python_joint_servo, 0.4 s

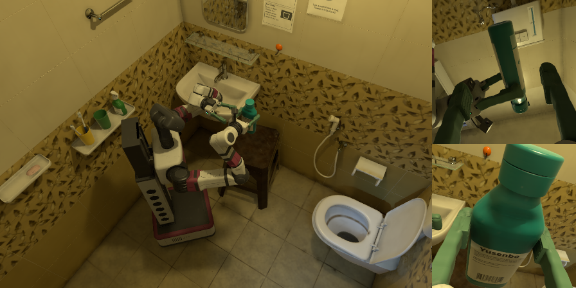R joints 86 29 123 61 -104 -142, 467 -58 1178, 69 69 -21, 71 -71 -1, 74. L joints 81 35 131 -122 93 -138, 386 16 1121, 71 -70 0, 70 71 0, 86. Torso joints 504. Camera 178 -980 2260, 8 59 -81, 98 -21 -6
right.servo_j([1.506, 0.506, 2.139, 1.064, -1.815, -2.482])
right.gripper.move(0.074)
left.servo_j([1.418, 0.606, 2.294, -2.138, 1.623, -2.409])
left.gripper.move(0.086)
torso.move(0.504)

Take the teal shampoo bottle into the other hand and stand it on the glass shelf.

right.servo_j([1.505, 0.511, 2.139, 1.068, -1.812, -2.481])
right.gripper.move(0.061)
left.servo_j([1.380, 0.522, 2.204, -2.188, 1.581, -2.544])
